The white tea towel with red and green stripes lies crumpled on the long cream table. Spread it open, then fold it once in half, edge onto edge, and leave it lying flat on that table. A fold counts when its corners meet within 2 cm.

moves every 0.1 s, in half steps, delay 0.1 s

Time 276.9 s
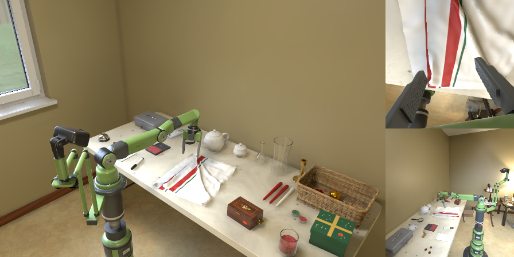C527 R495759664490597477598505478080

hold
hold
R499500502502502501500
hold
hold
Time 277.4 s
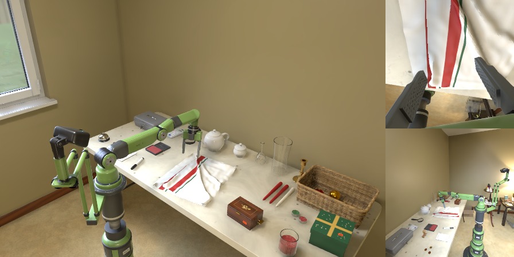C527 R495759664490597478597505478080

R485496486492500506500
R470488472486500513500
R462482463483500518500
R464482464483500518500
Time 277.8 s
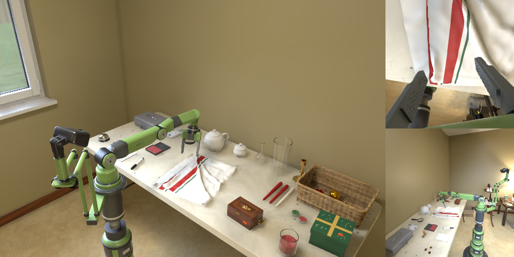C527 R493758662486595473597508477080

R477488476
R490496491495500505500
hold
hold
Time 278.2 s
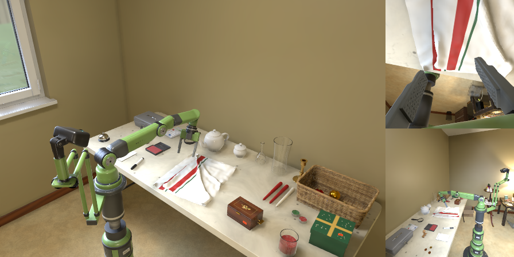C527 R488756657478592466596514476080

R500500500
hold
hold
hold
